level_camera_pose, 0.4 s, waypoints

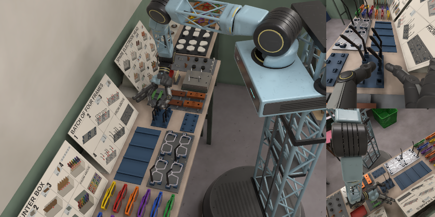R -121 1316 1348, -24 57 -79, -96 0 29, 24, tips 0 -25 176, 30 125 157, 0 22 178, -30 123 159. Camera 1390, -5 71 71, 100 7 0
R470829587476557421404500529024t500500500i500500500m500500500r500500500

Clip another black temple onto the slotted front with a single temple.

R469830586476557421404500529024i500501500r500502498
